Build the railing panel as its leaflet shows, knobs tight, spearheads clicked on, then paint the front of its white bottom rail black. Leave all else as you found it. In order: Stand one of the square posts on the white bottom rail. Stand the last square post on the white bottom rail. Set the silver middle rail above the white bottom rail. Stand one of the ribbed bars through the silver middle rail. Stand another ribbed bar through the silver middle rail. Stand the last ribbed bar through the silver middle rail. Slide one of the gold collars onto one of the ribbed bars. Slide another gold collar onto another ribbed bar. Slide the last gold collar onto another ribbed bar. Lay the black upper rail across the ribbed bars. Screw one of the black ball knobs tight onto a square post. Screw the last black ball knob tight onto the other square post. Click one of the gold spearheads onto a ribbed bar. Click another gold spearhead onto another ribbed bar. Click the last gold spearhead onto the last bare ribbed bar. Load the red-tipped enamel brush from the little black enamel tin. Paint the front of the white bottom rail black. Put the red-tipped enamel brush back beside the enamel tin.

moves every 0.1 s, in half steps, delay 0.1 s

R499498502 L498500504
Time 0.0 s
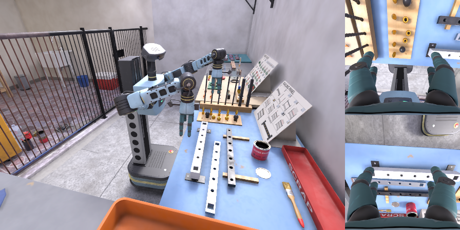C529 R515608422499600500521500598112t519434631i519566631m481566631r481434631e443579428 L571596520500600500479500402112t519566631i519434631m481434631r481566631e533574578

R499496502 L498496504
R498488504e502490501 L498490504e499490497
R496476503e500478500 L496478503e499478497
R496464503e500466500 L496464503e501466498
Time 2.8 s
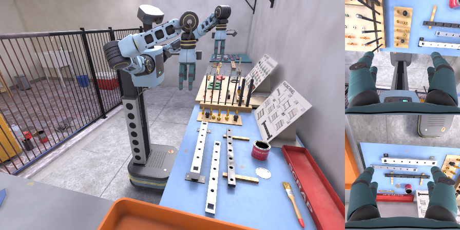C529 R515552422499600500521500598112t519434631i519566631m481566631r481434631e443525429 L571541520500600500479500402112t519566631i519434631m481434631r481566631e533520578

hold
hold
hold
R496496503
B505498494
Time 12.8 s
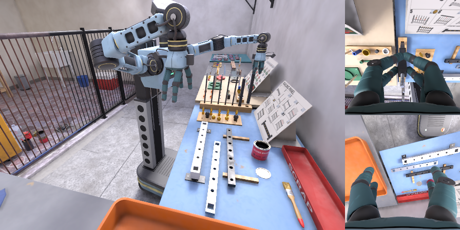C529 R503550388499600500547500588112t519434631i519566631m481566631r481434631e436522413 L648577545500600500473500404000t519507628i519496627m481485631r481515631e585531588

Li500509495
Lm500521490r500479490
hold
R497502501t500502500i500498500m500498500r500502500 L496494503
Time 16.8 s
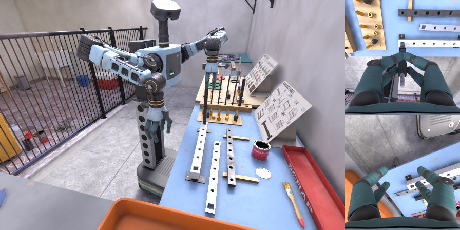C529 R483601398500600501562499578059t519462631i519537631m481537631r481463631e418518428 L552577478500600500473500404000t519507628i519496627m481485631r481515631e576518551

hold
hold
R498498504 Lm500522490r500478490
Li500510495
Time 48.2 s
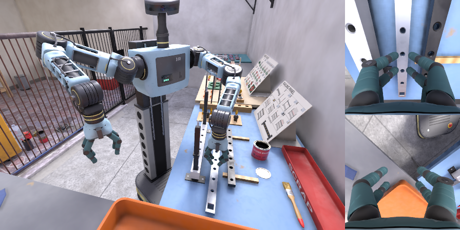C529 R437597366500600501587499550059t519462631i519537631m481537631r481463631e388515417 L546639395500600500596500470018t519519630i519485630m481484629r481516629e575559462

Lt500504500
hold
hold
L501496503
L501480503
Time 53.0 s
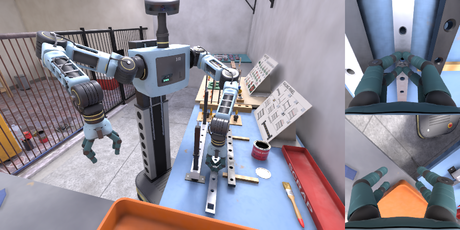C529 R437597366500600501587499550059t519462631i519537631m481537631r481463631e388515417 L546647395500600500596500470000t519506632i519492632m481493631r481507631e571564462

L501456503t500471479i500541466m500540466r500460466
L501448503t500470477i500542462m500541462r500459462
L501454503t500471478
hold
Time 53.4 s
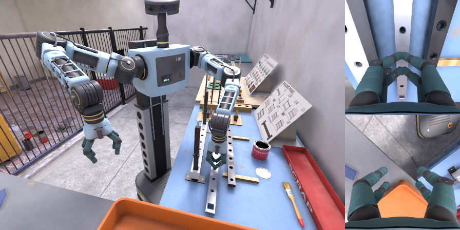C529 R437597366500600501587499550059t519462631i519537631m481537631r481463631e388515417 L546641395500600500596500470000t519503630i519494631m481495630r481504630e573561462

L499484502i500542462
hold
hold
hold
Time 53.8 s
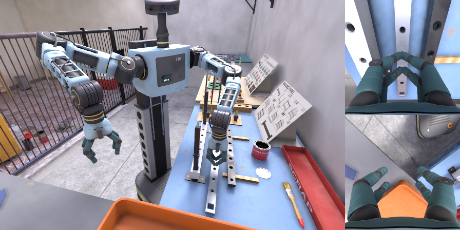C529 R437597366500600501587499550059t519462631i519537631m481537631r481463631e388515417 L546639395500600500596500470000t519503630i519494631m481495630r481504630e574559462

hold
Lt500476483i500538468m500536469r500464469
Lt500496495i500516488m500515489r500485489
Lt500521501i500484499m500483500r500517500
Lt500528502i500472501m500471501r500529501
Lt500526502i500472503
hold
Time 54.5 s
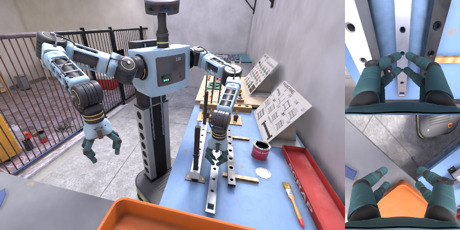C529 R437597366500600501587499550059t519462631i519537631m481537631r481463631e388515417 L546639395500600500596500470019t519519631i519485630m481484630r481516630e574559462

hold
hold
hold
hold
L500494504
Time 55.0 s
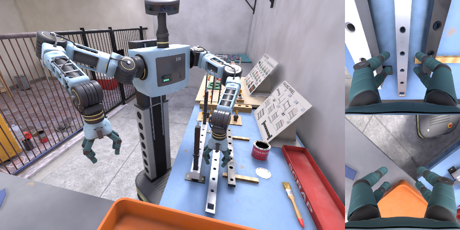C529 R437597366500600501587499550059t519462631i519537631m481537631r481463631e388515417 L546639395500600500596500470051t519534631i519467631m481467631r481533631e574559462

L500484504
L500472504
L500460504
L501456503
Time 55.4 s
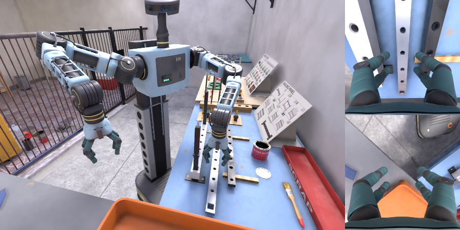C529 R437597366500600501587499550059t519462631i519537631m481537631r481463631e388515417 L546636395500600500596500470051t519534631i519467631m481466631r481533631e575558462

L501458503
L501470503
hold
hold
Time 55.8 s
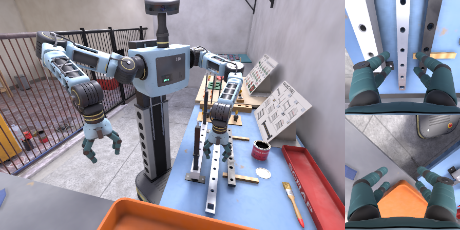C529 R437597366500600501587499550059t519462631i519537631m481537631r481463631e388515417 L546630395500600500596500470051t519534631i519467631m481466631r481533631e577555463

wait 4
L498498504
hold
hold
L501498503
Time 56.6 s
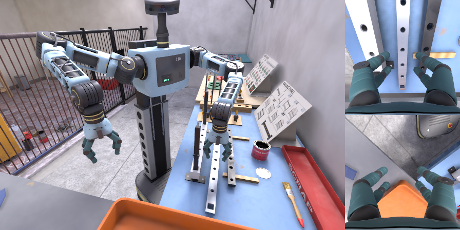C529 R437597366500600501587499550059t519462631i519537631m481537631r481463631e388515417 L546630395500600500596500470051t519534631i519467631m481466631r481533631e577555463

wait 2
L501516503t500499500i500501500m500501500r500499500
L501534503
L501552503t500494499i500510498m500510498r500490498
L501560503t500499500i500502500m500501500r500499500
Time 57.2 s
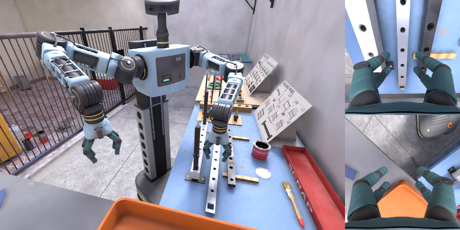C529 R437597366500600501587499550059t519462631i519537631m481537631r481463631e388515417 L546632395500600500596500471050t519533631i519467631m481467631r481533631e576556463

L501562503t500492499i500512498m500512498r500488498
L501558503t500501501i500497501m500497501r500503501
L501552503
L501546503i500494501
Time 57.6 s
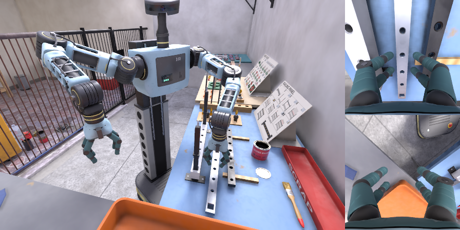C529 R437597366500600501587499550059t519462631i519537631m481537631r481463631e388515417 L546641395500600500596500470037t519528630i519475631m481474630r481526630e574561462

L501530503
hold
hold
hold
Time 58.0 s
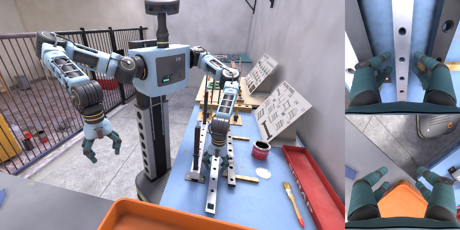C529 R437597366500600501587499550059t519462631i519537631m481537631r481463631e388515418 L546647395500600500596500471045t519531631i519469631m481469631r481531631e572564462

L499500502
Lt500495500i500506500m500505500r500495500
hold
Lt500494500i500506500m500505500r500495500
Lt500494500i500506500m500505500r500494500
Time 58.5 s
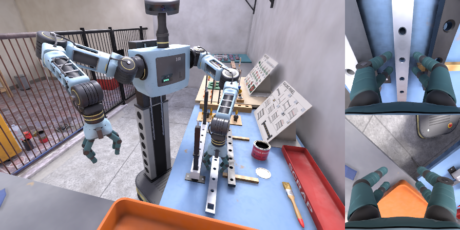C529 R437597366500600501587499550059t519462631i519537631m481537631r481463631e388515417 L546647395500600500596500470039t519528631i519473632m481472631r481528631e572564462

Lt500494500i500506500m500505500r500494500
Lt500494500i500506500m500505500r500494500
Lt500494500i500506500m500505500r500494500
Lt500494500i500506500m500505500r500494500
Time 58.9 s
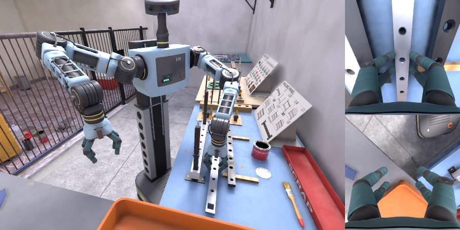C529 R437597366500600501587499550059t519462631i519537631m481537631r481463631e388515417 L546647395500600500596500470025t519521631i519479632m481477631r481522631e572564462

Lt500494500i500506500m500505500r500494500
Lt500494500i500506500m500505500r500494500
Lt500494500i500506500m500505500r500494500
Lt500494500i500506500m500505500r500494500
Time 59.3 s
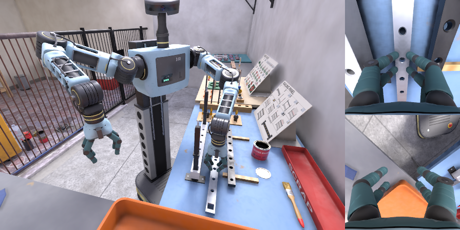C529 R437597366500600501587499550059t519462631i519537631m481537631r481463631e388515417 L546647395500600500596500470011t519513631i519486632m481483631r481515631e572564462

Lt500494500i500506500m500505500r500494500
Lt500494500i500506500m500505500r500494500
L501488503m500505500r500494500
L501472503i500504499m500505500
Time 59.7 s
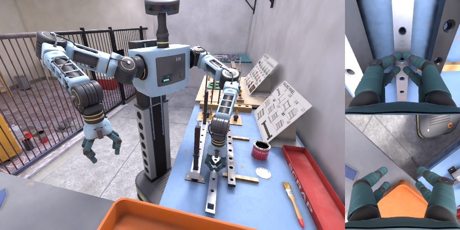C529 R437597366500600501587499550059t519462631i519537631m481537631r481463631e388515417 L546647395500600500596500470000t519506632i519492632m481488631r481508631e572564462

L501456503t500498499m500505500
L501448503t500496498i500507497m500503498r500496498
L501454503t500491495i500515493m500511494r500487494
Lt500483490i500527484m500523486r500475485
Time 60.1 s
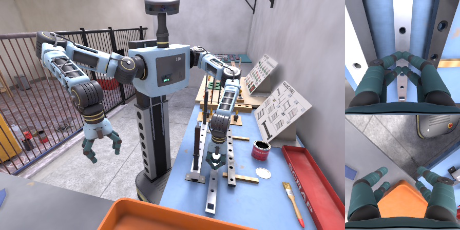C529 R437597366500600501587499550059t519462631i519537631m481537631r481463631e388515417 L546642395500600500596500471000t519506632i519493632m481492632r481506632e574561462

Lt500471479i500542464m500539468r500461466
Lt500469476i500545458m500542463r500459460
Lt500470477
Lt500471478r500460461
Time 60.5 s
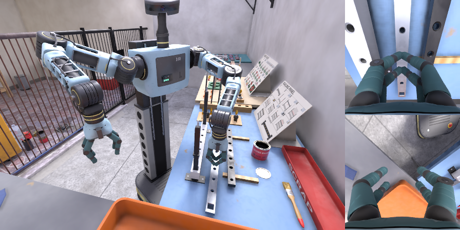C529 R437597366500600501587499550059t519462631i519537631m481537631r481463631e388515417 L546639395500600500596500470000t519503630i519494632m481494630r481503630e575560463

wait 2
Lt500475482i500540465m500537469r500464467
Lt500496494i500518486m500515489r500486488
Lt500522501i500485499m500484500r500519500
Lt500528501i500471500m500472501r500531501
Lt500526502
hold
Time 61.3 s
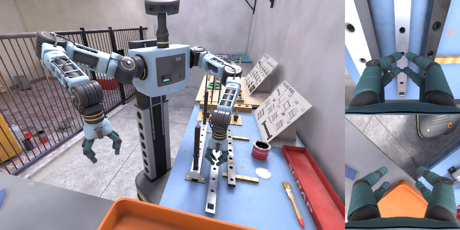C529 R437597366500600501587499550059t519462631i519537631m481537631r481463631e388515417 L546639395500600500596500470018t519520630i519485630m481484630r481515630e575560462

Li500492500r500508500
hold
L500488504
L498470504
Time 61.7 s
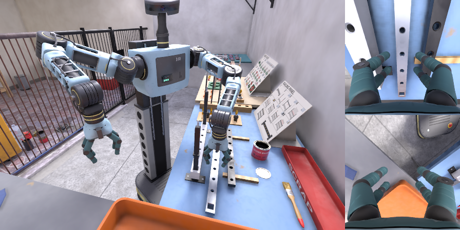C529 R437597366500600501587499550059t519462631i519537631m481537631r481463631e388515417 L546639395500600500596500470051t519534631i519467631m481467631r481533631e575560462

L498454504
L498448504
L500454504
hold
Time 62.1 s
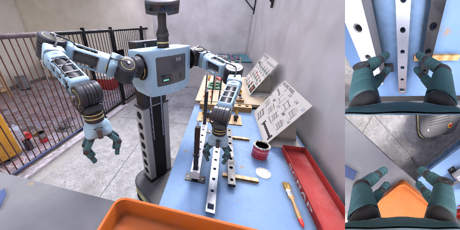C529 R437597366500600501587499550059t519462631i519537631m481537631r481463631e388515417 L546633395500600500596500471051t519534631i519466631m481466631r481534631e576557463

hold
hold
hold
L499498502
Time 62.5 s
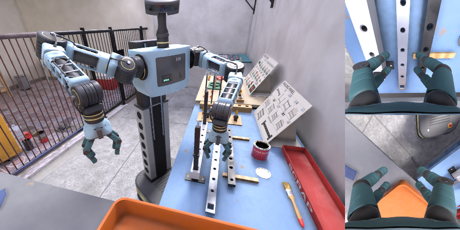C529 R437597366500600501587499550059t519462631i519537631m481537631r481463631e388515417 L546630395500600500596500470051t519534631i519466631m481466631r481534631e577555463

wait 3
L502516510i500501500m500501500r500499500
L506532516t500493499i500510498m500510498r500490498
L508550524t500495500i500505500m500505500r500495500
L509558527t500496500m500504500r500496500
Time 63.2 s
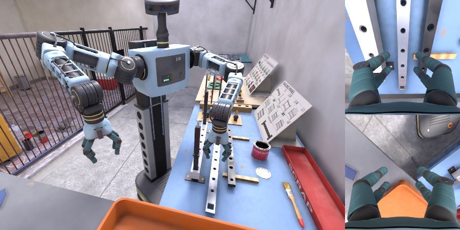C529 R437597366500600501587499550059t519462631i519537631m481537631r481463631e388515417 L546631396500600500596500470051t519534631i519467631m481466631r481533631e577556463

L507558523t500488498i500518496m500518496r500482496
L504554515t500500501i500501500m500500501r500499500
L500552509t500502501i500497501r500503501
L500552504
